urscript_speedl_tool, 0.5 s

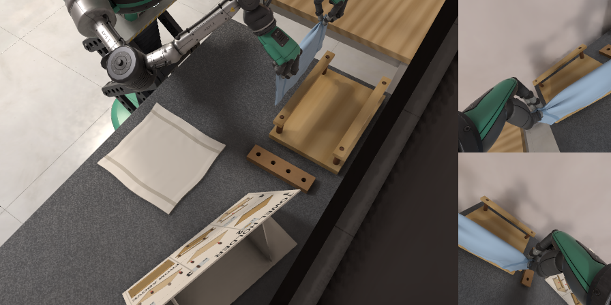R 138 824 735, 2 100 -2, 82 -3 -57, 0, tips 15 35 125, 24 49 125, 7 51 127, -10 43 56, -22 42 51. L 272 825 925, 2 100 -1, -82 2 57, 2, tips 16 -29 124, 23 -46 124, 6 -46 125, -10 -43 56, -22 -42 51. Base. Camera 1077, 0 86 51, 100 0 0

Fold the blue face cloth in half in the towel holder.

speedl(in_tool([-0.001, 0.076, 0.000, 0.00, 0.00, 0.00]), a=5) # right
rq_move(255) # right
set_thumb([0.000, 0.000, 0.000]) # right
set_index([0.000, 0.000, 0.000]) # right
set_middle([0.000, 0.000, 0.000]) # right
set_ring([0.000, 0.000, 0.000]) # right
set_little([0.000, 0.000, 0.000]) # right
speedl(in_tool([0.000, -0.075, -0.002, 0.00, 0.00, 0.00]), a=5) # left
rq_move(255) # left
set_thumb([0.000, 0.000, 0.000]) # left
set_index([0.000, 0.000, 0.000]) # left
set_middle([0.000, 0.000, 0.000]) # left
set_ring([0.000, 0.000, 0.000]) # left
set_little([0.000, 0.000, 0.000]) # left
set_base([0.000, 0.000, 0.000])
